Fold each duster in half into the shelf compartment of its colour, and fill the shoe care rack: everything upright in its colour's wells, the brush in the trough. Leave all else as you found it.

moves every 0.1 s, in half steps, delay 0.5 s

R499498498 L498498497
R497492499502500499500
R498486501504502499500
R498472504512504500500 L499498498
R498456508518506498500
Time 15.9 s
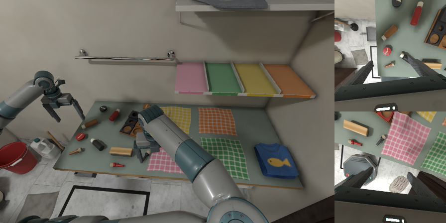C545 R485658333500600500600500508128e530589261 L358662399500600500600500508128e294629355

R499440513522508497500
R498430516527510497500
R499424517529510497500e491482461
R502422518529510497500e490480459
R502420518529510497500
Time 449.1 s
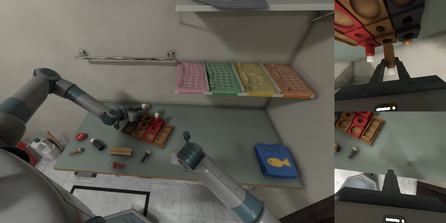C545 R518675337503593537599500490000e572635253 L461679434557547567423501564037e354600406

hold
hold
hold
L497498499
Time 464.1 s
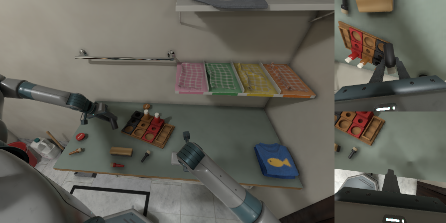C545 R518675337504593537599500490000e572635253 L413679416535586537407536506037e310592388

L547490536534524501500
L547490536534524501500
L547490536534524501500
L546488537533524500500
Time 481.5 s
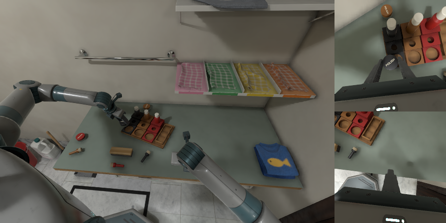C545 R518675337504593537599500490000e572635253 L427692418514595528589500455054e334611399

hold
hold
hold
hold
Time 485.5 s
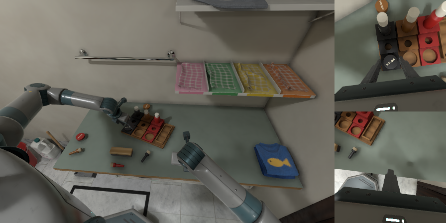C545 R518675337503593537599500490000e572635253 L431694416513595528590500457071e338614399

L527436559505500497500
L532456570
L536474577502500499504
L539488585
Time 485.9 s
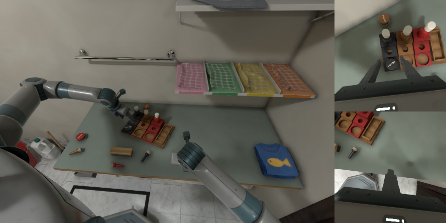C545 R518675337504593537599500490000e572635253 L433680421515594531590500457075e339606401

L539494585e552496514
L538496587e554496513
L540498586502500499503e558496512
L538500587
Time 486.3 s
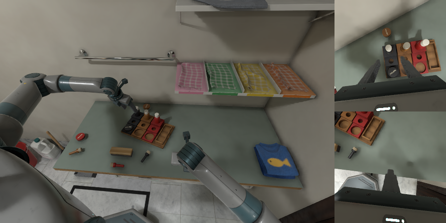C545 R518675337504593537599500490000e572635253 L438672432516593533590500457079e343603403

L537508586
L533524576500500500500
L528542565498500501500
L525560556495500503500
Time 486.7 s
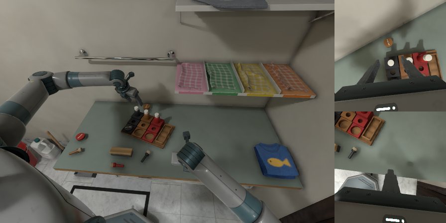C545 R518675337504593537599500490000e572635253 L445671447516593533590500457082e352602405

L522570548495500503500
L518576538493500504500
L513572527495500503500
L507558517497500502500
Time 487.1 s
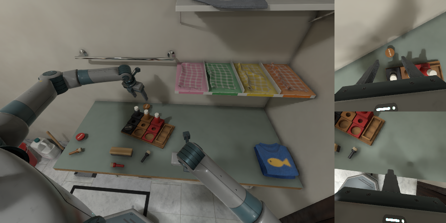C545 R518675337504593537599500490000e572635253 L451675461516594532590500457082e363604407

L504542509498500501500e536518496
L502522503
L499510498
hold
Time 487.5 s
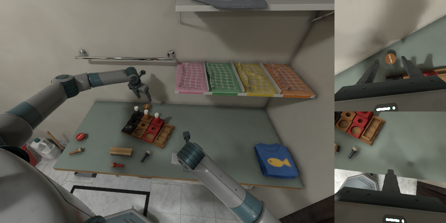C545 R518675337504593537599500490000e572635253 L455687469513595527590500457082e374610406

hold
L499506498
L499512498
L498526497
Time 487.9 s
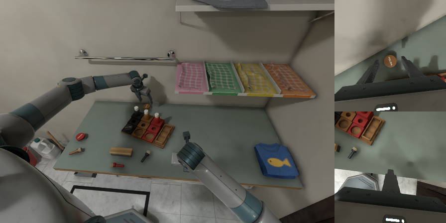C545 R518675337503593537599500490000e572635253 L456693470513596526590500457082e378612405

L495534496500500500503
L495540496
L498540497500500500496
L499534498
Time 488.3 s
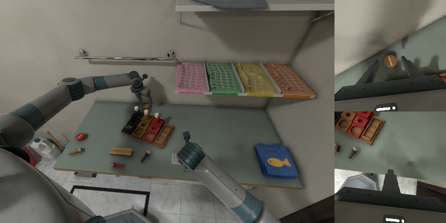C545 R518675337503593537599500490000e572635253 L456694470513596526590500457082e378613405

L499524498
L499512498
hold
hold
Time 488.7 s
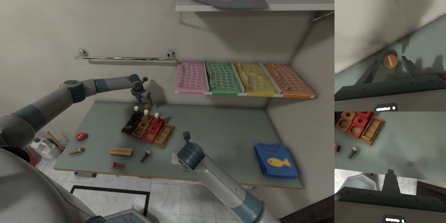C545 R518675337503593537599500490000e572635253 L455701470513596526590500457080e379616404

hold
L498498497500500500460
L498498497500500500460
L497498499500500500460
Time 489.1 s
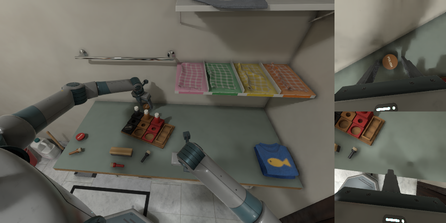C545 R518675337503593537599500490000e572635253 L455704470513596526590500457081e380618404

L497498499500500500490
L499498498500500500490
L499498498500500500490
hold
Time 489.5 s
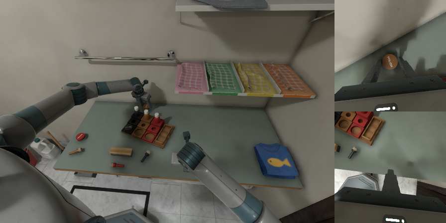C545 R518675337503593537599500490000e572635253 L455704470513596526590500457054e380618404

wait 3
L499488498
L499476498
L499454498
L497438495502500499500
L496420491505500497500e474462512
L496412486508498497500e466456510
L493408478509498496500e459454510
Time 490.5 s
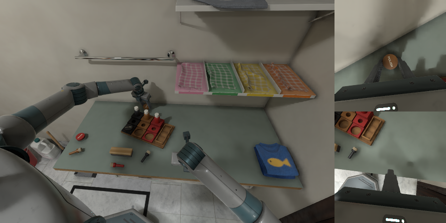C545 R518675337503593537599500490000e572635253 L455703470513596526590500457054e379618404

L495406470508500495500
L492410462
L491418453
L491428443500500500500
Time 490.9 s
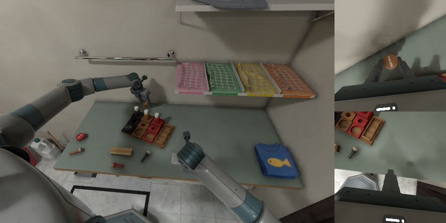C545 R518675337503593537599500490000e572635253 L455691469514595529590500457054e374612406

L492442433
L492462422
L492480412e476486499
L491492406e477492498
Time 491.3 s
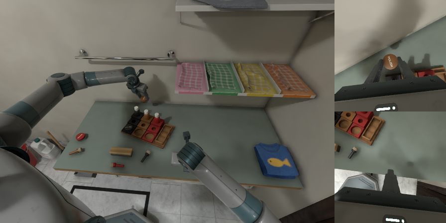C545 R518675337503593537599500490000e572635253 L454676463516593533590500457054e366605407

L491496403
L491496403
L490498401
L491502403
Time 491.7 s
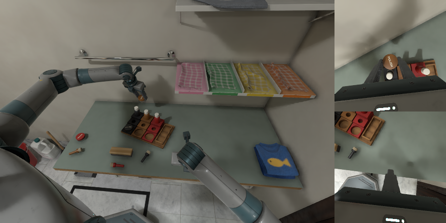C545 R518675337503593537599500490000e572635253 L453669451516593533590500457054e360601407

L489510404
L491524410495500503500
L491538417491500504500
L494552422489500505500e516524499
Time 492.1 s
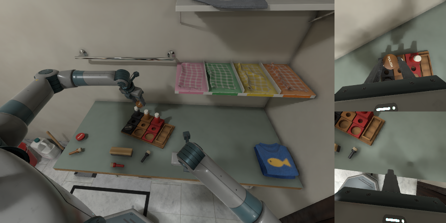C545 R518675337503593537599500490000e572635253 L451668435516593533590500457054e356601406

L493562428489500505500
L494570439
L495574453
L495576470
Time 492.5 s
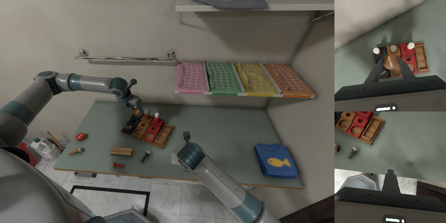C545 R518675337503593537599500490000e572635253 L450671419515594531590500457054e356604406

L497572481
L499558491
L498542497
L499524498
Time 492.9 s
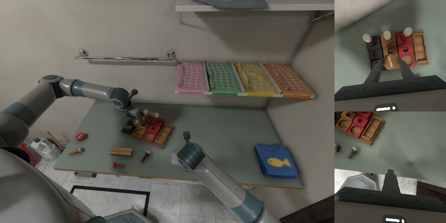C545 R518675337503593537599500490000e572635253 L449683409512596527590500457054e358610405

hold
hold
hold
L497498499
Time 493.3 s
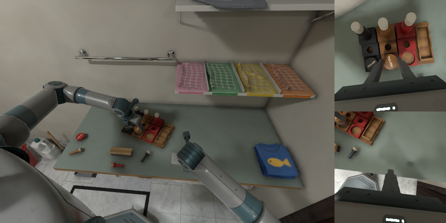C545 R518675337503593537599500490000e572635253 L449694407512596527590500457054e358617403

L494498499
L492498498
L493502497
L496504498
L496506498e503498501
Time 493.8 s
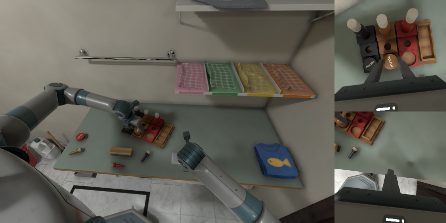C545 R518675337503593537599500490000e572635253 L449696407513596527590500457054e358618403

L497508499
L499508498
L499508498
L499508498
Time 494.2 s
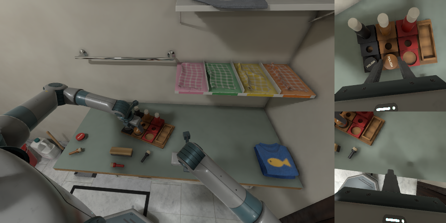C545 R518675337503593537599500490000e572635253 L448696407513596527590500457054e357618403

L497508499
L497508499
L499508498
L498506497
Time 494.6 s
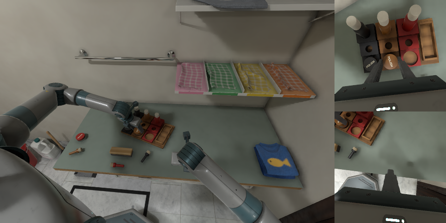C545 R518675337503593537599500490000e572635253 L448698407513596527590500457054e357618403

L498506497
hold
hold
hold
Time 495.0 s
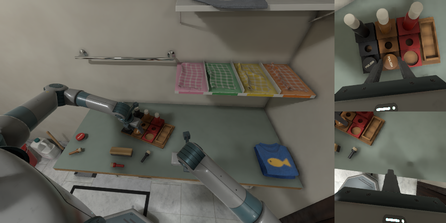C545 R518675337503593537599500490000e572635253 L448700407513596526590500457054e357619403

L499498498500500500515
L499498498500500500512
hold
hold
